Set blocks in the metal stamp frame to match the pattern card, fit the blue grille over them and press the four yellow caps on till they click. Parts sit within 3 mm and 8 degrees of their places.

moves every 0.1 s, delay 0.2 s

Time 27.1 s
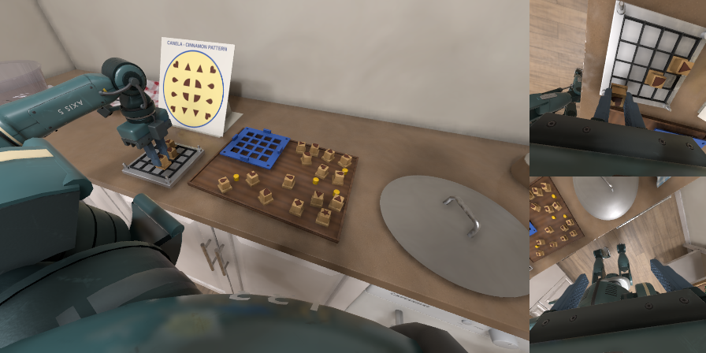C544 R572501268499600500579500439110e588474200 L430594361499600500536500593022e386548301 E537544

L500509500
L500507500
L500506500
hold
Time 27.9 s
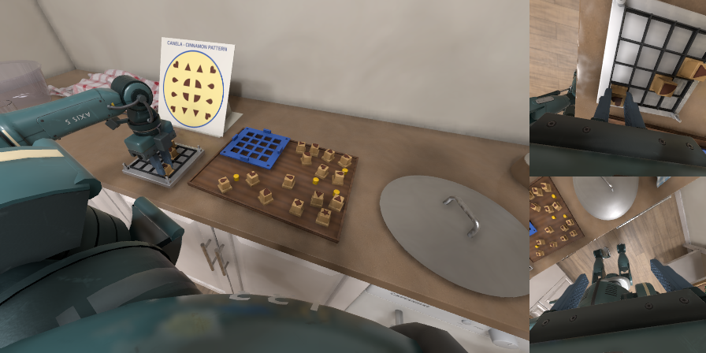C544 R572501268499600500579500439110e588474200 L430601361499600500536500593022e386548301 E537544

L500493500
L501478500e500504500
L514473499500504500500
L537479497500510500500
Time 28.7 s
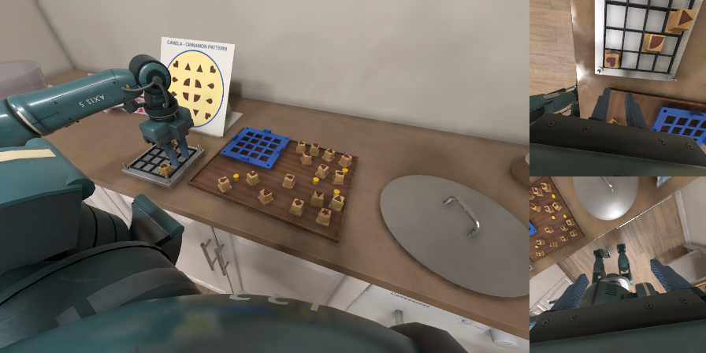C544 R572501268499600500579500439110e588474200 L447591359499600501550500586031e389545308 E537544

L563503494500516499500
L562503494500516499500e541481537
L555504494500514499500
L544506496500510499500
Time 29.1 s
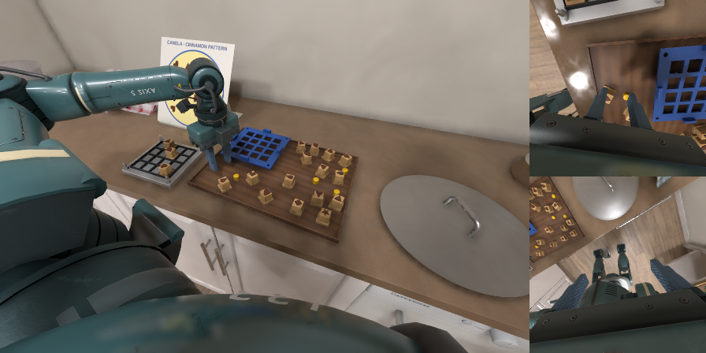C544 R572501268500600500579500439110e588474200 L474592356499600500570500571036e403538325 E537544

L529508497500506499500
L516507499500503499500
L506504500
L502502500
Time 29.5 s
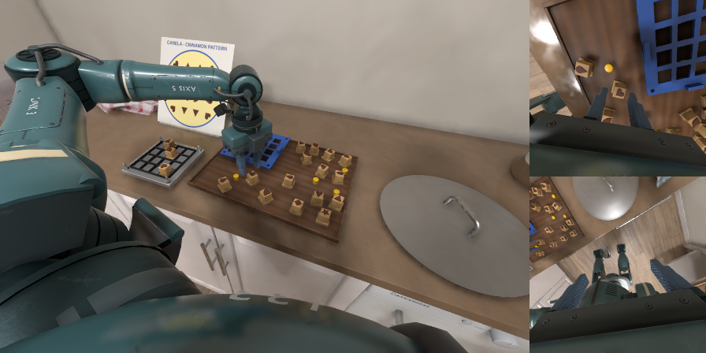C544 R572501268500600500579500439110e588474200 L491595354499600500579500561036e418533336 E537544

L500501500
hold
hold
L499506501500501500500
L499513501
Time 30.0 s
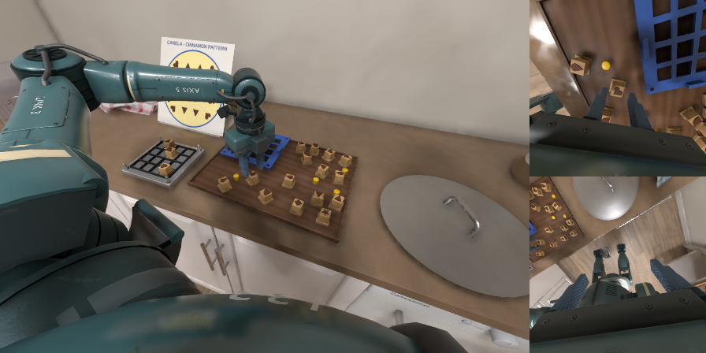C544 R572501268499600500579500439110e588474200 L492596354500600500580500560036e419533337 E537544

L499515501
L500513500
L500509500
L500504500500501500477
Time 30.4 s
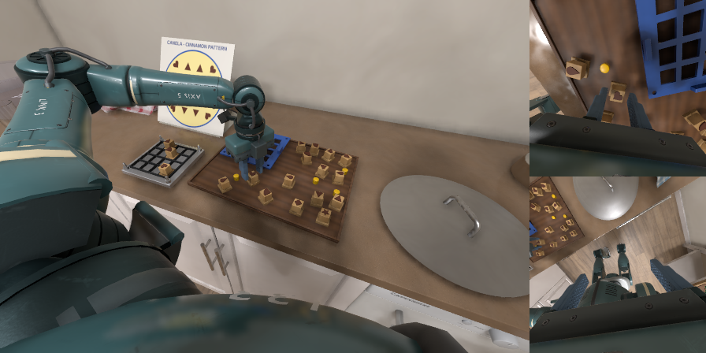C544 R572501268499600500579500439110e588474200 L492600355500600500580500560036e419534337 E537544

hold
hold
hold
hold
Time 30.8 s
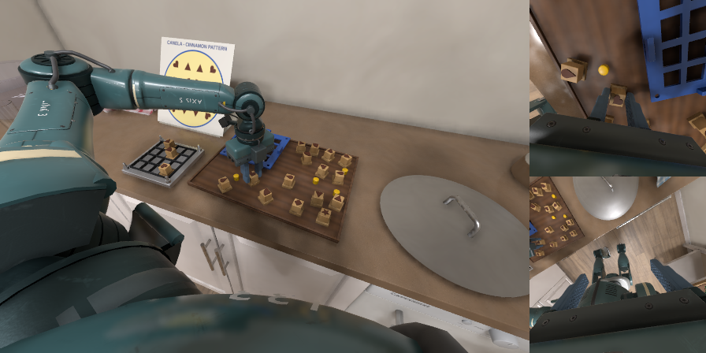C544 R572501268499600500579500439110e588474200 L492603355500600500581500559024e420535337 E537544

hold
L500498500
L500486500
L498473502500499500500
L484466508500496500500
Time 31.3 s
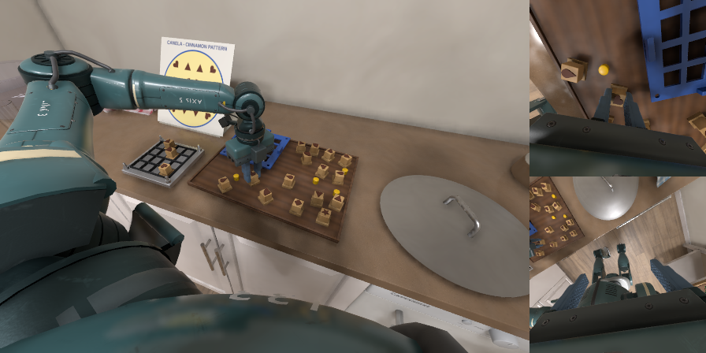C544 R572501268499600500579500439110e588474200 L492602354500600500581500559022e420534337 E537544

L468468516500493500500
L455480523499490500500
L448494527500489500500
L445501528500488501500
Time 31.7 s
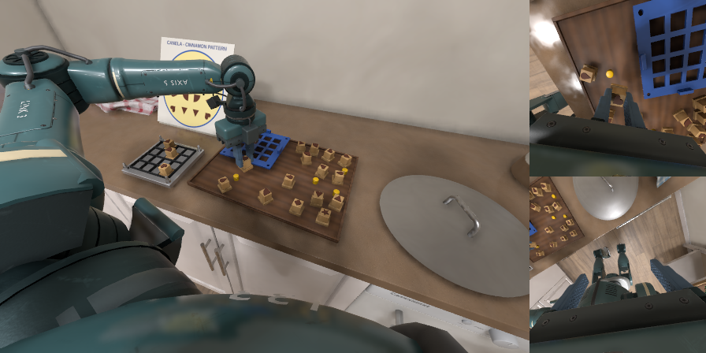C544 R572501268499600500579500439110e588474200 L485589358500600500577500563022e413533333 E537544

L444501529500488501500
L444501529500488501500
L444501528501488501500
L444500528501488501500
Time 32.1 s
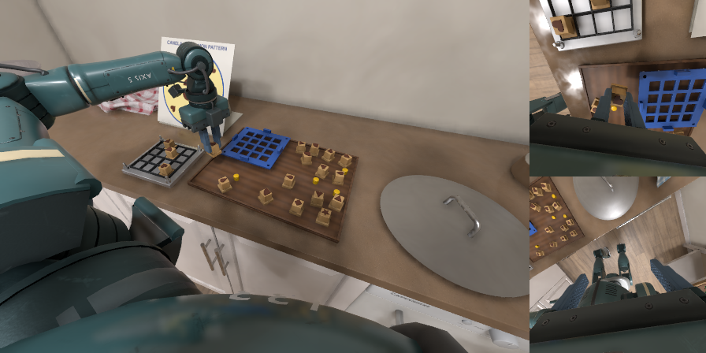C544 R572501268499600500579500439110e588474200 L462588370500600499565500576022e402538324 E537544

L444500529501488500500
L444501529500487500500
L446501528500488501500
L455503523501491501500
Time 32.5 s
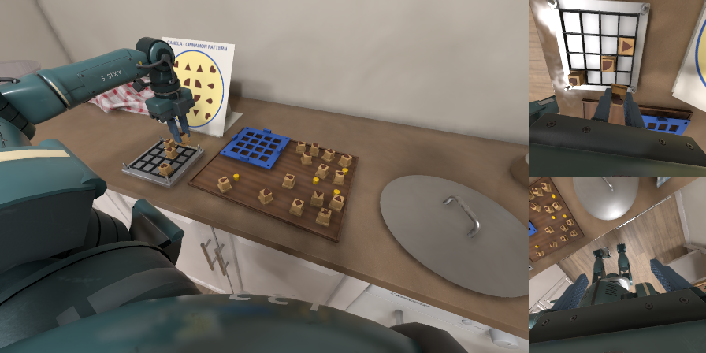C544 R572501268499600500579500439110e588474200 L437588383501600500550500587022e397540319 E537544

L467504517501494501500
L480504511501497501500
L490503507
L496503503
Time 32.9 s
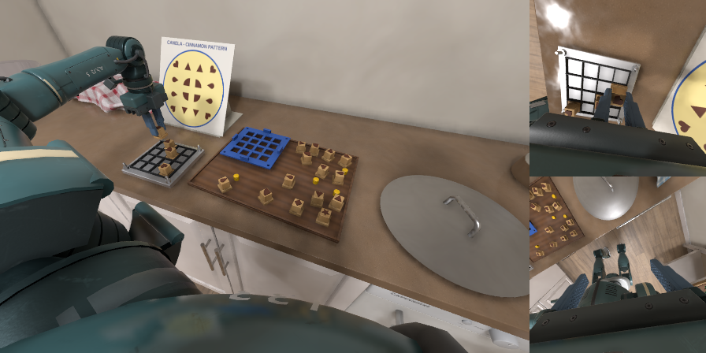C544 R572501268499600500579500439110e588474200 L418589392501600499537500593022e398540320 E537544

L500503501
L501503500
hold
hold
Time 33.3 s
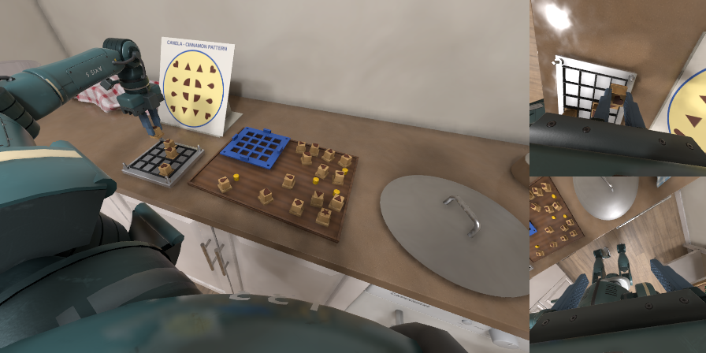C544 R572501268499600500579500439110e588474200 L415591394500600500536500593022e398540321 E537544

hold
L502507500
L503514500
L502517500
